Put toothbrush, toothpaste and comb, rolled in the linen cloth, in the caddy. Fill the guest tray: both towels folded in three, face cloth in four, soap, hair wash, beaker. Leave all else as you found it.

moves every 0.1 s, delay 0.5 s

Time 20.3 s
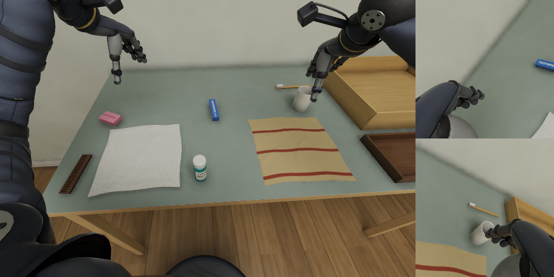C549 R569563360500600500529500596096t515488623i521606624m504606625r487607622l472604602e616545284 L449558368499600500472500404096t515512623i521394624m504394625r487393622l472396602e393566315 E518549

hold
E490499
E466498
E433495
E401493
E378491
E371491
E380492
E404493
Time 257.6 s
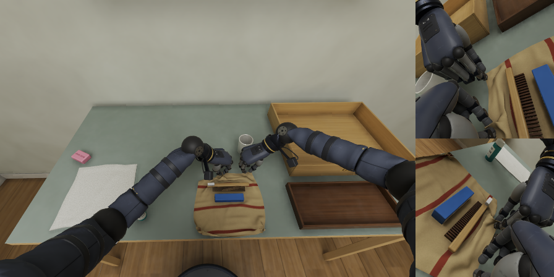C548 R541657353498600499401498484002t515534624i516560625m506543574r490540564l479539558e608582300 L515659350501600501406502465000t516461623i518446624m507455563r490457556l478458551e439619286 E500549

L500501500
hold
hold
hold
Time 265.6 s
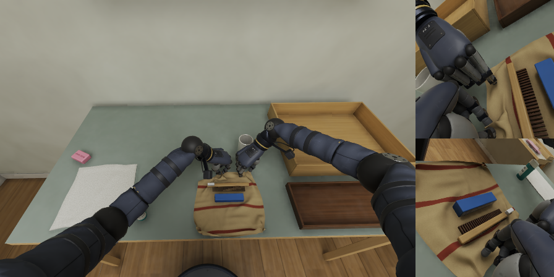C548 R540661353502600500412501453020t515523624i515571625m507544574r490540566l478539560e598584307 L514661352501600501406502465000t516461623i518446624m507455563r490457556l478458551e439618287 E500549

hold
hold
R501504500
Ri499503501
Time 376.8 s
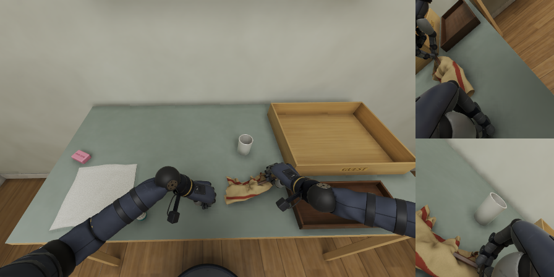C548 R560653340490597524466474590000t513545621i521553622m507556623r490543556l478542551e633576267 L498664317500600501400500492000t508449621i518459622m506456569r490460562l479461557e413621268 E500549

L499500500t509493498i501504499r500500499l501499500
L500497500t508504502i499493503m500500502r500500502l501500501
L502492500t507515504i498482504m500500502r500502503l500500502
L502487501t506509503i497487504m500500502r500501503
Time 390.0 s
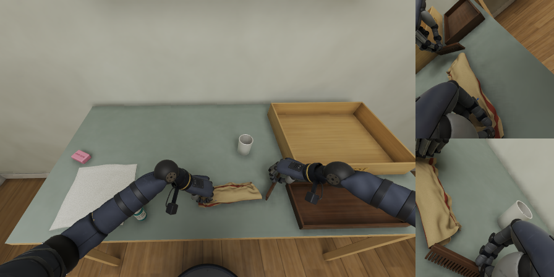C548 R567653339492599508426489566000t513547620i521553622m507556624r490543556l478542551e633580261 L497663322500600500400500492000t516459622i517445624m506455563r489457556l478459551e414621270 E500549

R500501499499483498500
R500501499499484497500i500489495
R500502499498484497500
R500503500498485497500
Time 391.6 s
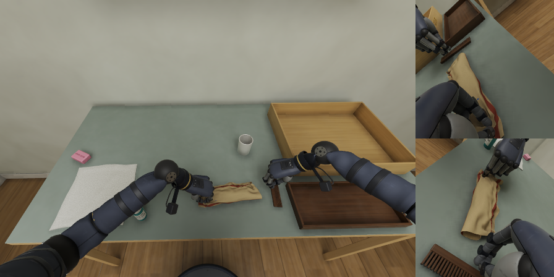C548 R564657338500600500400500507000t515551619i525550622m510557624r490543556l478542551e625588274 L497663322500600500400500492000t516459622i517445624m506455563r489457556l478459551e414621271 E500549

Rt503523490i497490495m499489493r500500498l501501498
Rt505536480i495484491m498483489r500500497l501500497
Rt506537478i496482491m498481489r500500497l501500497
Rm498482489r500500497l501500497
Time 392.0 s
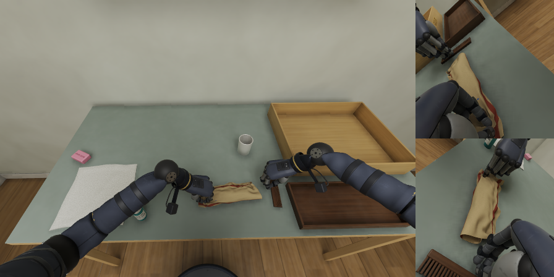C548 R562659338500600499400500507000t514543624i524553625m506554626r490540566l478539560e624589274 L497663322500600500400500492000t516459622i517445624m506455563r489457556l478459551e414621271 E500549

Rt504529481i494489494r500500497
Ri496486493l500500498
Rt505524485i497489494m499486491 Lt500494498i501508497m500501501r500500501
Rt502505496i498499499m500496497r500500502l500500502 Lt500501500i500502499m500499503r500500503l501501504
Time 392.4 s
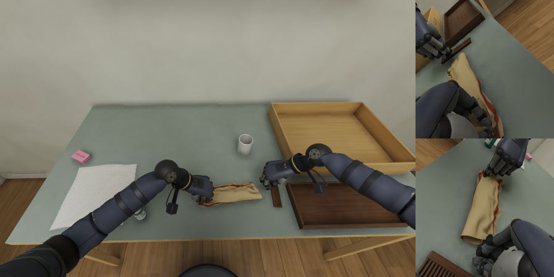C548 R561660338500600500400500507000t516553621i525547623m506552624r490540563l479539557e624590274 L497663322500600500400500492000t516459622i517445624m506455563r489457556l478459551e414621271 E500549

Rt500485502i501509501m501507500l500499503 Lt499507502i499495501m500503507r501502507l501502507
Rt500479503i500513502m500510501l500500502 Lt499509502i499493501m500501506r501502508
Rt500480504r500500502l500500502 Lt500508502i499493501r500502506
Rr500500502 Lt500504501i499495501m500500502r500501503l500500502
Rl500500502 Lm500500502r500500502
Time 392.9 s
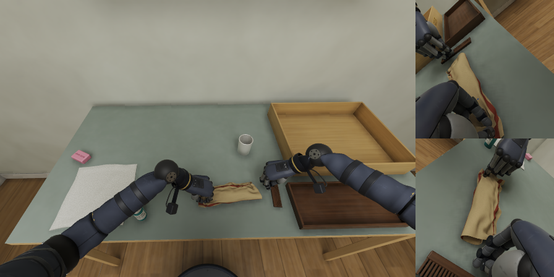C548 R562660338500600500400500507000t515553621i523549623m506552624r490540561l479539555e624590274 L497663322500600500400500492000t516459622i516445624m507455564r489457557l478459552e414621271 E500549

Rt500497501i500501500r500500502 Li499497500m500500502r500500501
Rt500492500i500508500m500508500 Lt500507500i499490500m500500502l501500501
Rt500492500 Li499489500m500500502
Rt500494500 Li500489500
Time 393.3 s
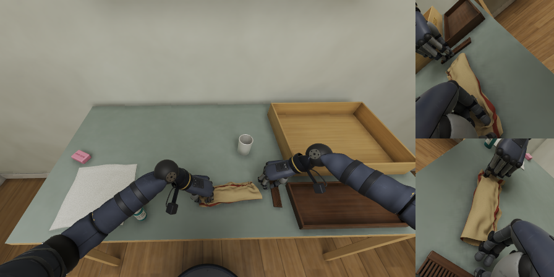C548 R562660338500600500400500507013t515534624i523561625m506561625r490540564l479539558e624590274 L497663322500600500400500492006t515468624i515439625m507456570r490460565l478461558e414621271 E500549

hold
hold
Li500499500
Li500501500
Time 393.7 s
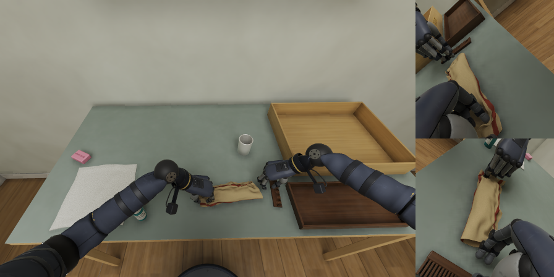C548 R562660338500600500400500507026t515527624i523567625m506568625r491540566l479539559e624590274 L497663322500600500400500492014t515473625i515431625m507456573r490460566l479461560e414621271 E500549

Li500502500
Li500503500
Li500504500
hold
Li500503500
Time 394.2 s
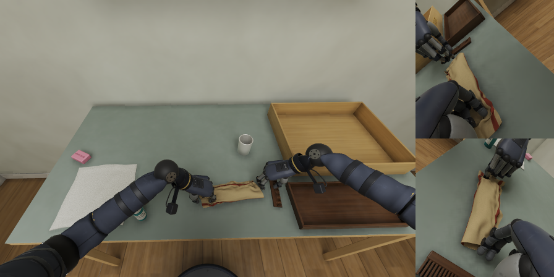C548 R562660338500600500400500507031t515524624i523569625m506570625r491540566l479539559e624590274 L497663322500600500400500492019t515475625i515425625m507456574r490460566l479461560e414621271 E500549

R500499500 L500499500
R500498500 L500497500i499502500
R500496500 L499495500e496497504
R499494500 L499492500i500501500
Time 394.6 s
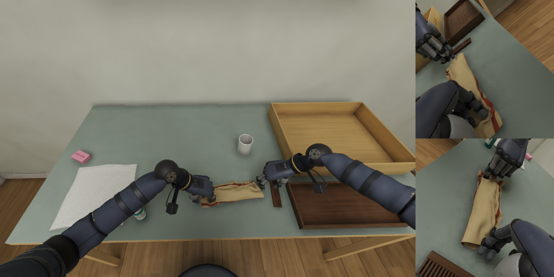C548 R562660338500600500400500507031t515524624i523569625m506570625r491540566l479539559e624590274 L497663322500600500400500492018t515476625i515429625m507456574r490460566l479461560e414621271 E500549

R498492501 L499489500i501500500
R498490501 L499487501
R497489501500499500500 L499486503
R496488502 L498485505
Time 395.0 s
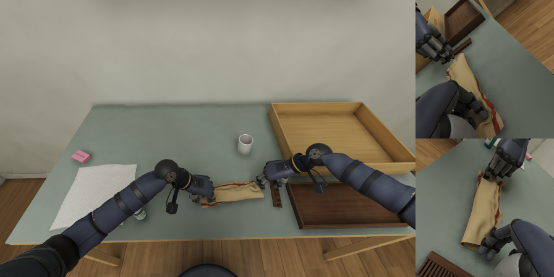C548 R561659338500600500400500507031t515524624i523569625m506570625r491540566l479539559e624589274 L496662322500600501400500492017t515476625i514431625m507456574r490460566l479461560e414620271 E500549

R494487503500498500500 L495485508
R490486504500497500500e498495509 L492485512
R487486505500496500500 L491486514
R487489505500497500500 L490488515
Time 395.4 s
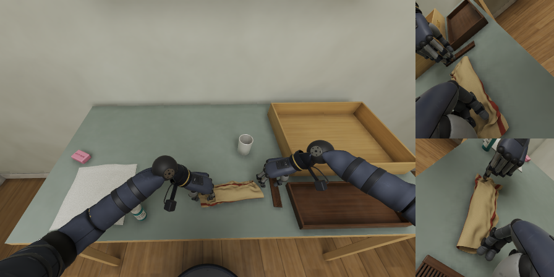C548 R561655338500600500400500506031t515524624i523569625m506570625r491540566l479539559e625588275 L496656323500600501400500492017t515475625i516431625m507456574r490460566l479461560e413619273 E500549

R489492504500498500500 L491490514
R492494502 L494492511
R495496501500499500500 L496495507
hold
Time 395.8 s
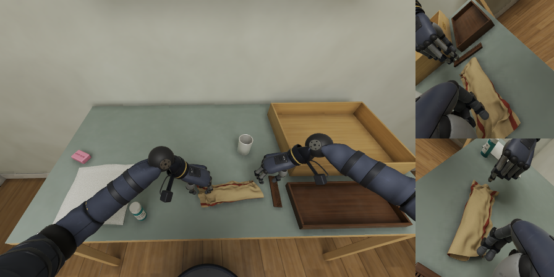C548 R557649340500600500400500502031t515524624i523569625m506570625r491540566l479539559e624587278 L493650327500600501400500492017t515475625i516431625m507456574r490460566l479461560e412616277 E500549

L500499501
hold
hold
Rt500499501i500502501m500499500
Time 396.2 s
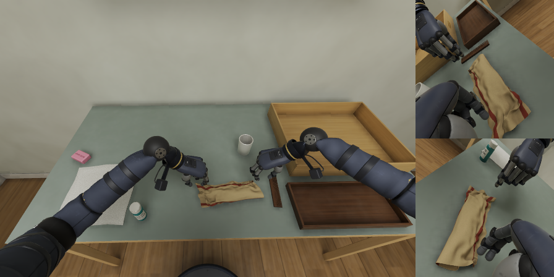C548 R553646341501600500400501500031t515524624i523569625m506570625r491540566l479539559e622587281 L490647332500600500400500492017t515475625i516431625m507456574r490460566l479461560e411614280 E500549

Rt500492502i499511502m500492496
Rt500479502i496523502m499477477
Rt501470499i496530499m500477462
Rt500472497i494524496m500486462
Rm501497474
Ri496505498
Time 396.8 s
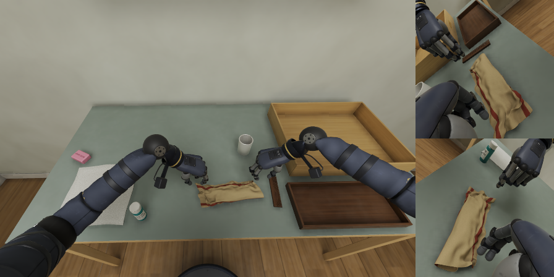C548 R553646341501600500400501500032t515523625i524571626m506569625r491540566l479539559e622587281 L490647332500600500400500492017t515475625i516431625m507456574r490460566l479461560e411614280 E500549

Rm500499494
hold
hold
R497502500500499500500t500503501i500497501 L501502501500501500500
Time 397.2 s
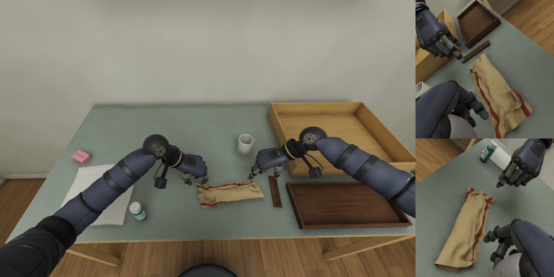C548 R553646341501600500400501500063t515495625i519601626m505545588r491540566l479539559e622587281 L490647332500600500400500492017t515475625i516431625m507456574r490460566l479461560e411614280 E500549

R493503501500498500500t500509502i500491502 L503503503500502500500t500501500i499499500
R488505503500497500500t501512503i500488503m500500499 L505505506500503500500
R484507505500496500500t501505501i500495501m501500500 L507508509500505500500t500502500i499498500
R481509505500495500500t500509500i500491500 L508510510500506500500i500499500
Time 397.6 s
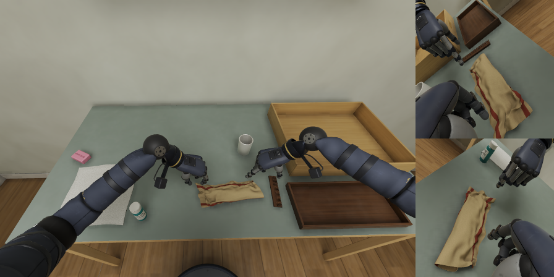C548 R553646341501600500400501500072t515488623i515606624m506544575r491540566l479539559e622587281 L490647332500600500400500492017t515475625i516431625m507456574r490460566l479461560e411614280 E500549

R481511504500495499500t500504501i500496501m500500499 L508511510500506501500t500502500i500498500
R483511503500495499500t500518501i501482501m500500497r500500498l500501498 L508511508500507501500
R487510503500495500500t500502499i500498499m499500500r499500500l501500500 L507511506501507500500
R492511502500495500500t500503498i500498498l500500501 L504511504501506500500
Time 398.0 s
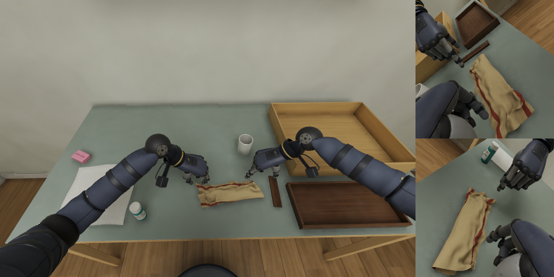C548 R549648342500600500400500496058t515497625i515596626m506544574r491540566l479539559e618590284 L492648334500600500400500496018t515476625i515430625m507456574r490460566l479461560e414614282 E500549

R495511501500496500500t500501498i500499498m500500502 L501511503500504500500
R498511500t500508499i500490499r500500501 L500511501500502500500
R500512499t500511500i500488500 L500511499500501500500
R500510498t500505500i500495500l501500500 L500510498
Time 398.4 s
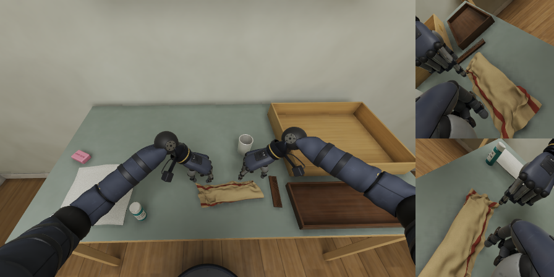C548 R542652343501600500401501489040t515508626i516583627m506544572r490540565l478539558e612593289 L495653338499600500400499506021t514478625i515428625m507456574r490460566l479461560e419613286 E500549

R500508498t501518497i501484497m500500498r500501498l501500498 L500508498
R500506499t500502500i500498500m500500501r500501500l501500500 L500505498
R500504499t499501501i499501501m500500501 L500503499
Rt499496501m500500501r500500501l500500501
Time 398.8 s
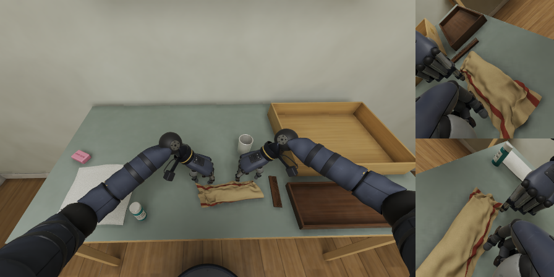C548 R540657344501600499401501484034t515513624i515579625m506544574r490540566l478539560e609596289 L496658339499600501401499511021t514478625i515428625m507456574r490460566l479461560e421614287 E500549

hold
L500500499
R500500500
hold
